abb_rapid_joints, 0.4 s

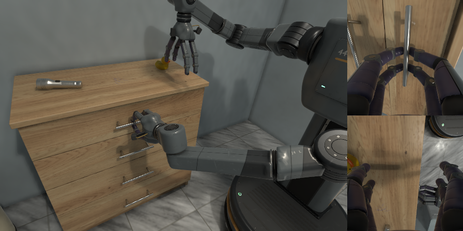R joints -51 71 75 109 -95 115 91, 392 -536 237, 0 0 -100, 0 100 0, 151, tips 22 -87 176, 22 87 176, -22 87 176, -22 -87 176. L joints 59 -14 -88 36 -35 31 -92, 634 -457 41, 6 -94 -34, 2 -34 94, 4, tips 22 13 176, 22 -9 176, -22 -9 176, -22 9 176. Torso joints 430. Camera 896 206 539, -46 -70 -54, -86 51 6
T_ROB_R: MoveAbsJ [-50.9,70.7,75.1,109.3,-94.6,115.0,90.7], vmax, fine, tool0;
T_ROB_R: g_MoveTo 151.3;
T_ROB_R: Set_thumb [22.1,-87.4,176.0];
T_ROB_R: Set_index [22.1,87.2,176.1];
T_ROB_R: Set_middle [-22.1,87.2,176.1];
T_ROB_R: Set_ring [-22.1,-87.2,176.1];
T_ROB_L: MoveAbsJ [58.6,-14.0,-87.5,36.0,-35.4,30.6,-92.4], vmax, fine, tool0;
T_ROB_L: g_MoveTo 3.5;
T_ROB_L: Set_thumb [22.1,13.3,176.3];
T_ROB_L: Set_index [22.1,-9.4,176.0];
T_ROB_L: Set_middle [-22.1,-9.4,176.0];
T_ROB_L: Set_ring [-22.1,9.5,176.0];
Set_torso [430.0];

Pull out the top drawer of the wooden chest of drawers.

T_ROB_R: MoveAbsJ [-50.8,70.8,75.2,109.6,-94.5,115.2,91.0], vmax, fine, tool0;
T_ROB_L: MoveAbsJ [58.6,-7.8,-87.5,44.0,-37.0,29.3,-90.2], vmax, fine, tool0;
T_ROB_L: g_MoveTo 0.0;
T_ROB_L: Set_thumb [22.1,-9.2,165.4];
T_ROB_L: Set_index [22.1,18.9,160.3];
T_ROB_L: Set_middle [-22.1,18.2,160.1];
T_ROB_L: Set_ring [-22.1,-18.7,159.7];
